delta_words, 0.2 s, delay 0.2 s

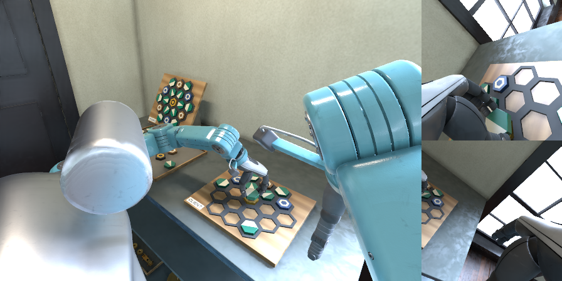R 190 254 222, 0 100 0, 83 0 56, 96, tips 15 -12 123, 21 106 124, 4 106 125. L 148 478 563, -1 100 0, -96 -1 -29, 39, tips 15 -20 124, 21 -74 126, 4 -74 125. Base. Camera 550, 1 46 89, 100 -3 0

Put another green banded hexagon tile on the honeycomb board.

R right 0 tipaway 0 L right 75 down 6 near 51 ccw 1 close 15t501488498i500508499m500504499 B500500500
